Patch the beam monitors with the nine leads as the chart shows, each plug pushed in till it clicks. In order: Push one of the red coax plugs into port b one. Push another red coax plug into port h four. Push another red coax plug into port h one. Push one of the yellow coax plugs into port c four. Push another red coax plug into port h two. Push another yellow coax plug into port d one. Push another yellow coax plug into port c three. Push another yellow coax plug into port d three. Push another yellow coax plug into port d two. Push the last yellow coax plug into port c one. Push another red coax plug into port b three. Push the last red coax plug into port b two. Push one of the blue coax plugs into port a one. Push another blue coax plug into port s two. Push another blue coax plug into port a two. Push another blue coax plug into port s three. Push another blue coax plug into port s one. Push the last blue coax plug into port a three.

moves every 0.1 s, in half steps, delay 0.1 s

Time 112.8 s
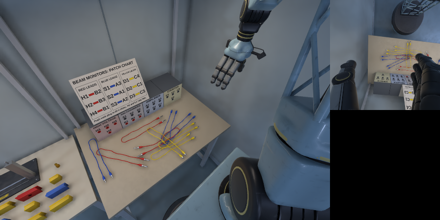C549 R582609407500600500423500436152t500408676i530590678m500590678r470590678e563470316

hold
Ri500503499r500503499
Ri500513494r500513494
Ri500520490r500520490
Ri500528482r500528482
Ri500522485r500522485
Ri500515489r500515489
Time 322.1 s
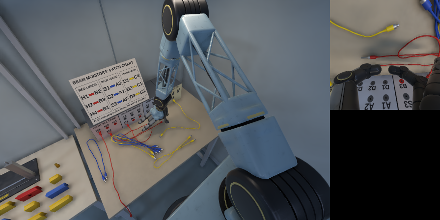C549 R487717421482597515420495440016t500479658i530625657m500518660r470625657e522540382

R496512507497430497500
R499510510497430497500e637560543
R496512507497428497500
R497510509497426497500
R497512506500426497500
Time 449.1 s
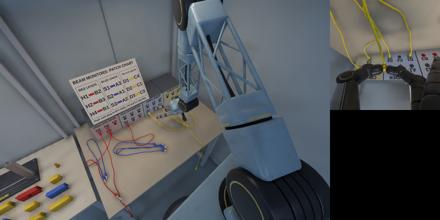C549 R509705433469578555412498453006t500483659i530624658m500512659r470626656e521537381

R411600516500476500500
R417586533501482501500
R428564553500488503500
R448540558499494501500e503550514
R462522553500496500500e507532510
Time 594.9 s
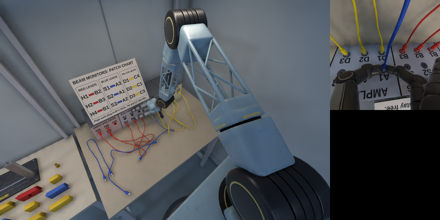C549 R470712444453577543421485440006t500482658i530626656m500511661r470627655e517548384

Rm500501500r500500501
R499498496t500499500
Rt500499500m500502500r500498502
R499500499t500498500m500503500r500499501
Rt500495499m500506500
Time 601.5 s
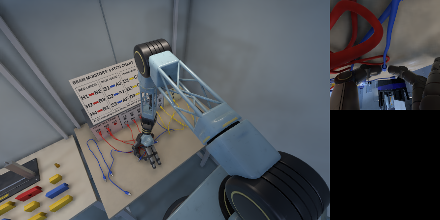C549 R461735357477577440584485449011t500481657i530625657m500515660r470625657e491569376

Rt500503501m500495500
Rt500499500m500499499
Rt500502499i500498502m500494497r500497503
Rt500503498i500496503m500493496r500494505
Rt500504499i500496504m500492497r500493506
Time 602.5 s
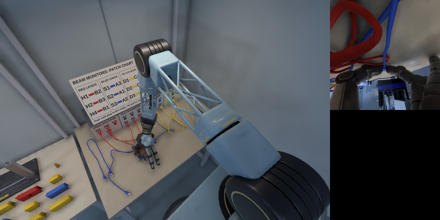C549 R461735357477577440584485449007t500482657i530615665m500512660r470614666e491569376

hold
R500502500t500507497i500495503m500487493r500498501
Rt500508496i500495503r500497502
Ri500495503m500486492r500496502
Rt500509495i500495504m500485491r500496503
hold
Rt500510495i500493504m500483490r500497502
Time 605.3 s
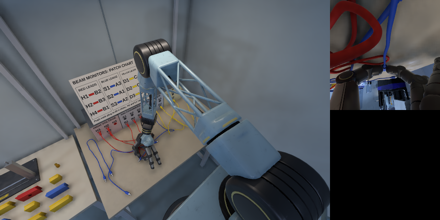C549 R461735357478576440584484449006t500483658i530628654m500512661r470619661e491569376

Ri500499501r500507494
Ri500499501
hold
hold
R500484500
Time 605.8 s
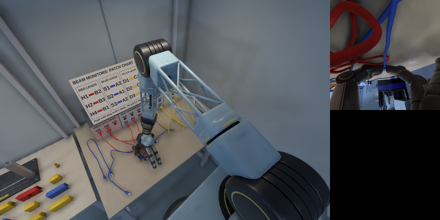C549 R461735357477576440584484449006t500483658i530626655m500512661r470626655e491569376

R499464501
R499446501
R500440500
R499446499
R499458499
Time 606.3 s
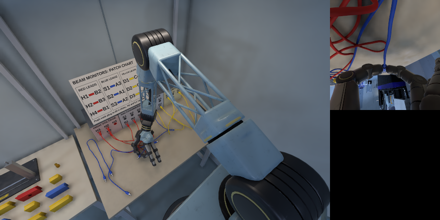C549 R461723357477577440584485448006t500483658i530626655m500512661r470626655e491558374

R500476497
hold
hold
hold
hold
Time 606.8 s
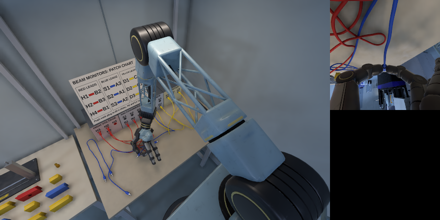C549 R461720357478577440584484449006t500483658i530626655m500512661r470626655e491555373

hold
R500480503
R501456510500504500500
R499430530500522500500
R500422548500542500500
R500432568500562500500e586434521
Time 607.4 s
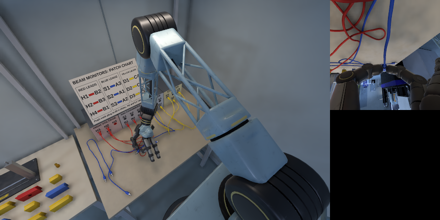C549 R460707364466577446573484433006t500483658i530626655m500512661r470626655e496544373

R502454575499574501500
R502476575499580501500
R500486571499580501500
R499494558500570500500
R499498550501560501500
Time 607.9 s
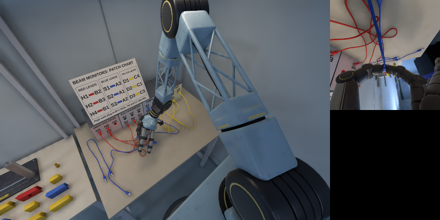C549 R460701380442577473522483404006t500483658i530626655m500512661r470626655e519536379

R497500545501554501500
R499502541501552501500e567506521
R497504537501548501500
R497506534500546500500e486500497
R495506537500546500500e435494481
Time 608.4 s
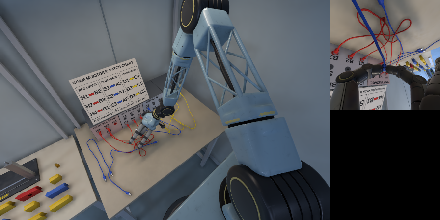C549 R460702391436576501479483404006t500483659i530626655m500512661r470626655e529536383

R489508542503550500500
R490508547503552500500
R490512550501554499500
R480518554501558499500
R471526555501558499500
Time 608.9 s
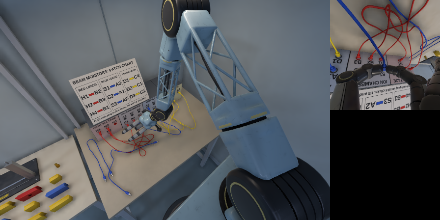C549 R456705405444577532435483426006t500483659i530626655m500512661r470626655e511537377

R464532560504550499500
R462536561504536499500
R465530553501520499500
R473520538501508499500e480526500
R485508521
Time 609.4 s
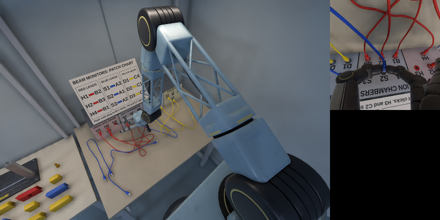C549 R449711418453577543420484442006t500483659i530626655m500512661r470626655e498545374

hold
R497500500
hold
hold
hold
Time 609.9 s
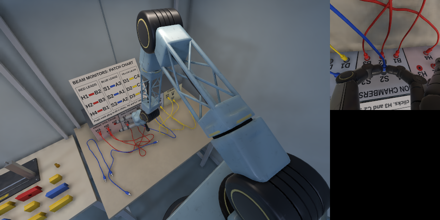C549 R448712419453576544420484442006t500483659i530626655m500512661r470626655e497545374

hold
R499500501
R496500504
R494500506
R494502506
R494502506
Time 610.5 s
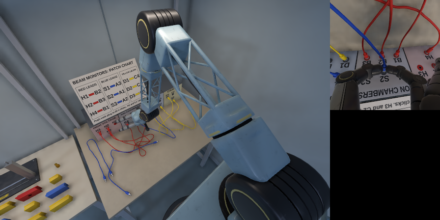C549 R447712420453577544420484442006t500483659i530626655m500512661r470626655e497546374

R493500507
R492500509
R492500509
R493500507
R493498507
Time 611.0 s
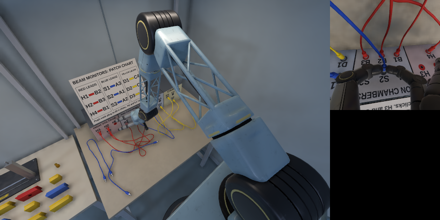C549 R445712422453576544420484442006t500483659i530626655m500512661r470626655e496546374

R496500507
R494500509
R494500509
R493496507
R494494506
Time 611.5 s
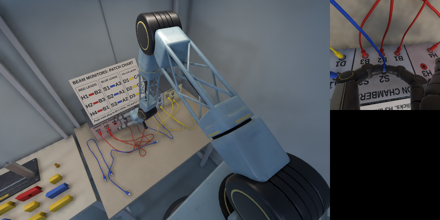C549 R444712423453577544420484442006t500483659i530626655m500512661r470626655e496547374

R494494506
R493496507
R490496510
R489496511
R487498513
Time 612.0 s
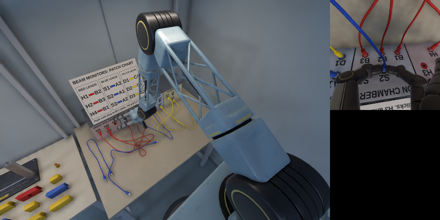C549 R444712424453577544420484442006t500483659i530626655m500512661r470627655e496547374

R486498514
R486498514r500499501
R485496516
R483496517r500497503
R499502501500500500500
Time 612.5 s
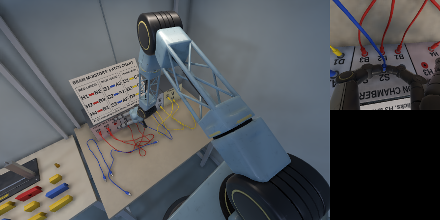C549 R443712425453577543421485441006t500483659i530626655m500512661r470627655e497547374

R497500500500502500500r500496504
Rr500496504
Rr500499500
R497500500r500503497
Rr500505495
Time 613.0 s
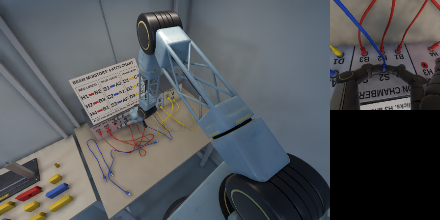C549 R443712425452576543421485440006t500482659i530626655m500511661r470626656e497547374

Rt500516490m500476483r500506494
R499498499499504501500t500507496m500488493r500501499
R500498497t500499500m500499500r500496504
R500500497500502500500m500501500r500498502
R500500497t500499500
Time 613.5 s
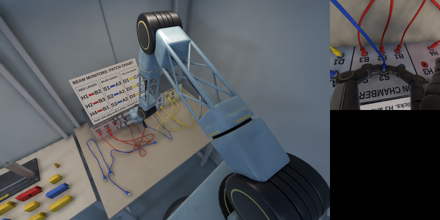C549 R443711424452576544421484441007t500481659i530626655m500511661r470629653e496547374

Rt500499500m500502500r500498502
Rt500498500m500503500r500497503
R510494487t500494500m500507500r500496504
R522486469t500490500i500499501m500510500
R535466439500508500500t500493499m500508499r500497503
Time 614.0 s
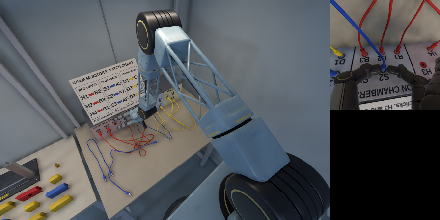C549 R445710422453576544420484442018t500476659i530626655m500518661r470626656e496545373

R541446416500516500500t500498499r500499501
R526450405500526500500t500502499e446438435
R507472411503538500500e418468424
R493492419504546499500e398490413
R490498425506548497500
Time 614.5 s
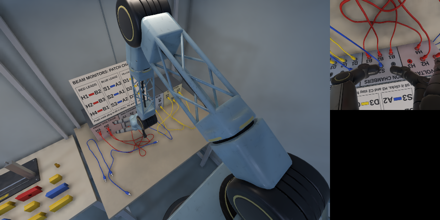C549 R450702401464576555409484463024t500475658i530625656m500522660r470625657e482534358

R491498429507548499500
R493500434507548499500
R490502436508548497500
R487502439508548497500e426514410
R487500442508548497500e443514427
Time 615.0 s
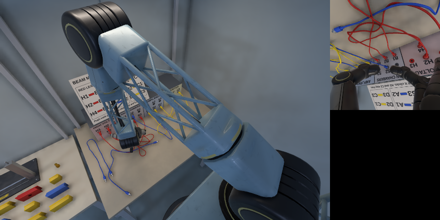C549 R448701383493572569401485505024t500475658i530625656m500522660r470625657e461536336

R488500449506548497500e469516463
R490502451504548496500e487520499
R487502445503552497500e507532535
R487502439503558497500e519544558
R486500435500564497500e522554564
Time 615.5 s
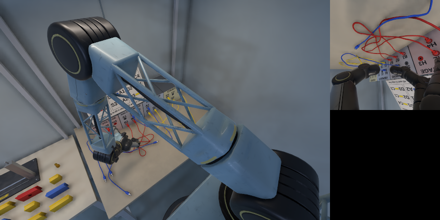C549 R446701371521570568411485543024t500475658i530625656m500522660r470625657e460541337

R485502429496572499500e510554547
R484502425493578501500
R483502421492582506500
R485502421490584510500
R487500419490584516500
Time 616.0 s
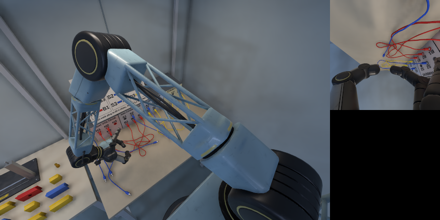C549 R443701348557575533464487592024t500475658i530625656m500522660r470625657e462551346

R490500417490584521500
R490500411493582527500
R491502410496580530500e544474535
R495506405500580531500
R497512404504578530500
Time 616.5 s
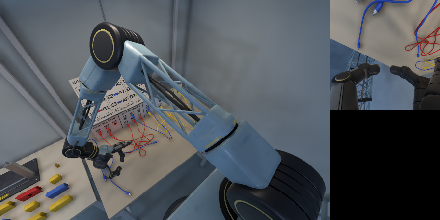C549 R441703324546589494535489593024t500475658i530625656m500522660r470625657e471548354

R497522404506570525500
R495530414504556518500
R495532434503540511500
R497526458501526507500e483502483
R501514479e490500490
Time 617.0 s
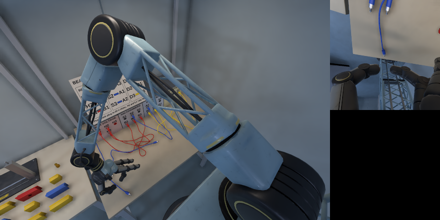C549 R440709307531594483568491573024t500475658i530625656m500522660r470625657e469545351

hold
hold
hold
hold
hold
hold
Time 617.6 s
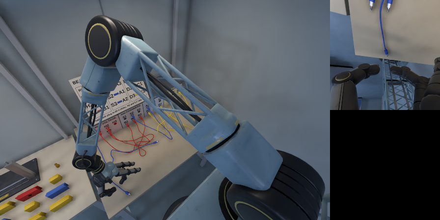C549 R440709307530594482568492573024t500475658i530625656m500522660r470625657e469545351

R504512501499498496500
R507526501497494492500
R513548499490486482500
R518564496487478473500
R521576493486472466500
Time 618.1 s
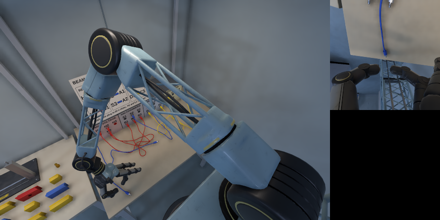C549 R443718307543588480560488579024t500475658i530625656m500522660r470625657e466559354

R517578494487472465500e452630475
R514570494493480473500
R511558497496488484500
R508540500
R504528501
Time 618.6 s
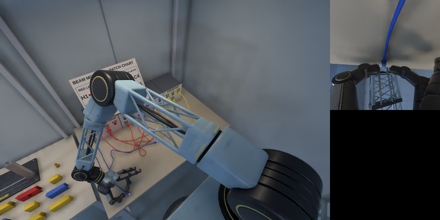C549 R446734306562576482545484588024t500475658i530625656m500522660r470625657e458583349

R500514500
hold
Rt500499501
hold
Rt500498501
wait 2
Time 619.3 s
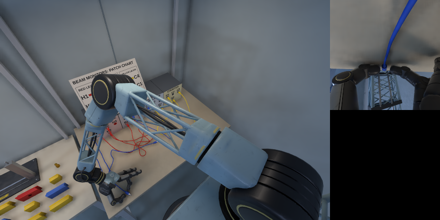C549 R446735306561577483544485588023t500476657i530625656m500522660r470625657e458584349

Rt500502501m500496500
Rt500504501m500495500
Rm500495500
Rt500504501m500495500
Rm500495500
R501502501501500499500t500503501m500495500
